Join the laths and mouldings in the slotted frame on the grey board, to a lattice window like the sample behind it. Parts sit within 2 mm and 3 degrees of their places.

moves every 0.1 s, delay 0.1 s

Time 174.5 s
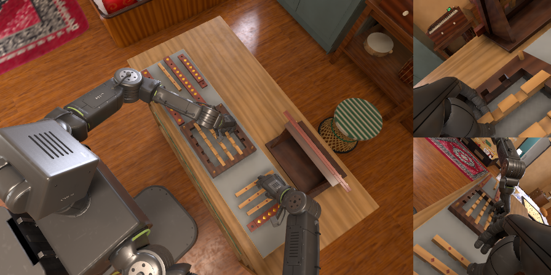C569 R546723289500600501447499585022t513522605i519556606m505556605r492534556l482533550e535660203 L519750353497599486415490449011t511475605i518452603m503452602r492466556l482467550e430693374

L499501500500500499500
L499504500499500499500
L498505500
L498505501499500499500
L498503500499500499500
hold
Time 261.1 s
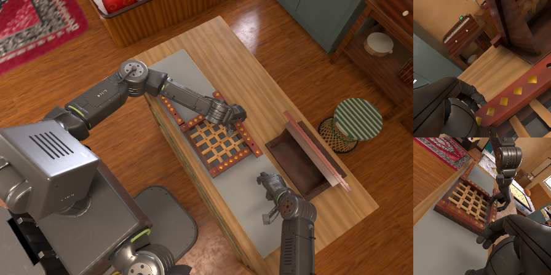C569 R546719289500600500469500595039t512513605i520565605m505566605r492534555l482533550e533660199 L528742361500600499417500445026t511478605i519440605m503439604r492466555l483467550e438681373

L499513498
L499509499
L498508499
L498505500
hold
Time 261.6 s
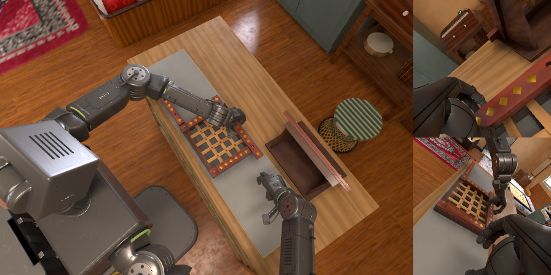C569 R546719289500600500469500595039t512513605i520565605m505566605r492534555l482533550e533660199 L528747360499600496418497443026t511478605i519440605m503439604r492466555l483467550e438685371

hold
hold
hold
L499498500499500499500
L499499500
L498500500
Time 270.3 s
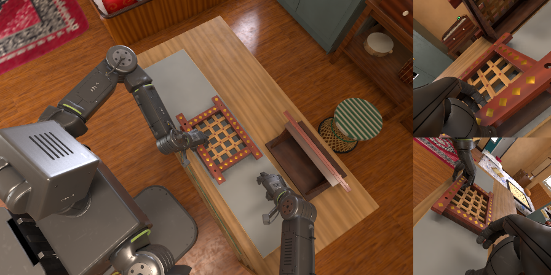C569 R546719289500600500469500595039t512513605i520565605m505566605r492534555l482533550e533659199 L491741334500600500416500446026t512478605i520440605m503439605r492466555l483467550e429672380

hold
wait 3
L498500501
hold
hold
L498499500
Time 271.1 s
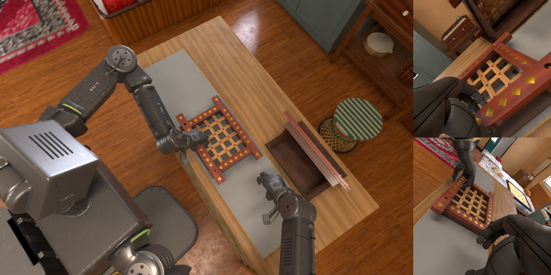C569 R546719289499600500469500595039t512513605i520565605m505566605r492534555l482533550e533660199 L491741334500600499416499446026t512478605i520440605m503439605r492466555l483467550e429673380

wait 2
L497504501499498500500e500500500
L495508502499497500500e500501500
L494511502e502499499
L495510502499499500500e503498498
L497508501e502498499
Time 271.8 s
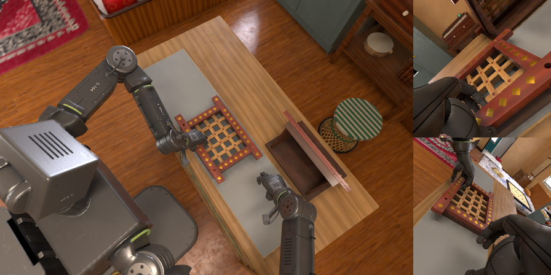C569 R546719289499600500469500595039t512513605i520565605m505566605r492534555l482533550e533659199 L490744335500600499417499444026t512478605i520440605m503439605r492466555l483467550e429673380

L499507500e503501498
hold
hold
hold
hold
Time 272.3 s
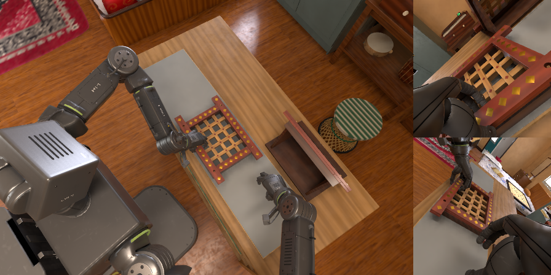C569 R546719289499600500469500595039t512513605i520565605m505566605r492534555l482533550e533660199 L489746335500600498417499444026t512478605i520440605m503439604r492466555l483467550e430672380

L498500501
L497499502
L497500502
L497501502
L498502500
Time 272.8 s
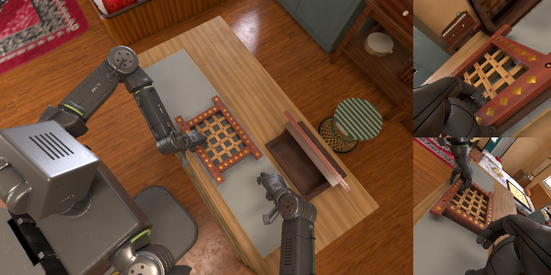C569 R546719289499600500469500595039t512513605i520565605m505566605r492534555l482533550e533660199 L489747335500600498417498444026t512478605i520440605m503439605r492466555l483467550e429673380

L499503499
L499503499
L499503499
L498501500
L497500502
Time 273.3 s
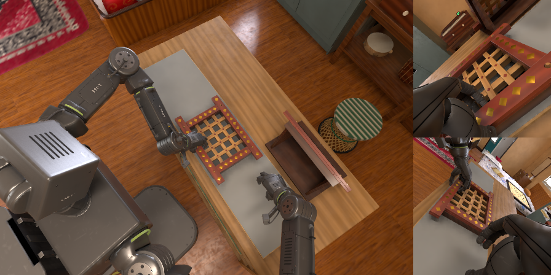C569 R546719289499600500469500595039t512513605i520565605m505566605r492534555l482533550e533660199 L489748335499600498417498444026t512478605i520440605m503439605r492466555l483467550e430673380

hold
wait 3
Lt500495499i500503499m500503499
L499499502t499500500i499500500m500501500
Lt500501500i500499500m500499500
Lt500502500i500498500m500498500
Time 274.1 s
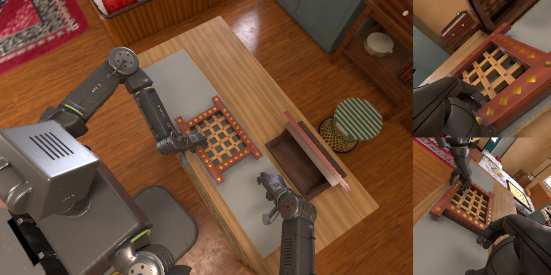C569 R546719289499600500469500595039t512513605i520565605m505566605r492534555l482533550e533660199 L489748335499600498417498444027t513478605i520439605m503439605r492466555l483467550e429674380

L499496501t500502500i500498500m500497500
L499491499t500502500i500497500m500497500
L499484499t500508499i500494500m501494500e504482500
L499476499501500500500t500507499i500496500m501496500
L500463502502502500500t500505499i500499500m502499500
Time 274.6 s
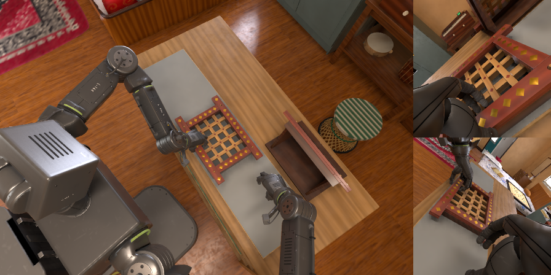C569 R546719289499600500469500595039t512513605i520565605m505566605r492534555l482533550e533660199 L489746335500600498417498444035t513483605i520435605m503434605r492466555l483467550e429672380

Re501500502 L500451505502506500500i500502500m501502500e490463506
L500441514501512499500e474455511
L499438522501518499500e461452513
L500438527500521500500
L501442527500521500500
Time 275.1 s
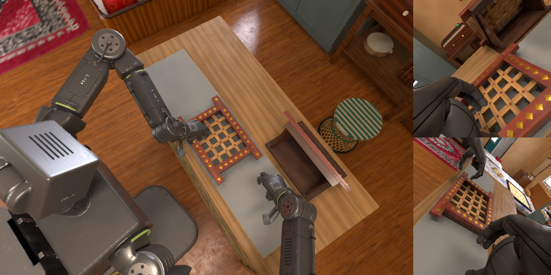C569 R546719289499600500469500595039t512513605i520565605m505566605r492534555l482533550e533660199 L490726339500600500412500453040t512487605i520435605m505434605r492466555l483467550e423656383

L502453522500518500500t500499500
L502465516500513500500
L501480509500508500500
hold
L499497502
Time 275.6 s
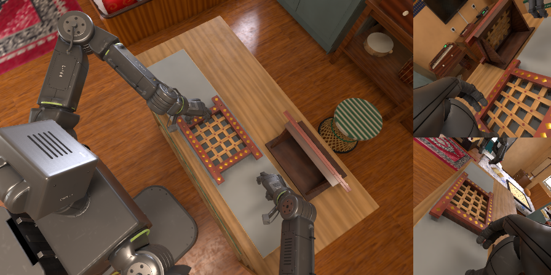C569 R546719289499600500469500595039t512513605i520565605m505566605r492534555l482533550e533659199 L491708348500600500403500476040t513487605i520435605m505434605r492466555l483467550e409644386

hold
hold
hold
hold
hold
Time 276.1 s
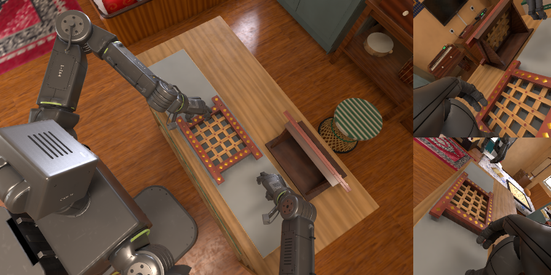C569 R546719289500600500469500595039t512513605i520565605m505566605r492534555l482533550e533659199 L491707348500600500403500477039t513487605i520435605m505434605r492466555l483467550e408644386

hold
hold
hold
hold
hold
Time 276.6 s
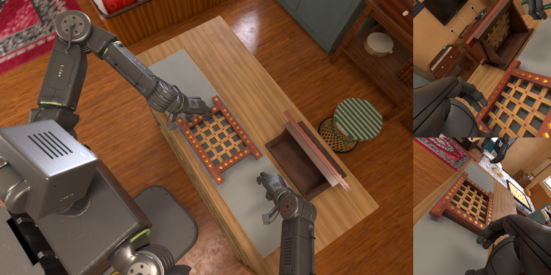C569 R546719289500600500469500595039t512513605i520565605m505566605r492534555l482533550e533659199 L491707348500600500403500477039t513487605i520435605m505434605r492466555l483467550e408644386

done
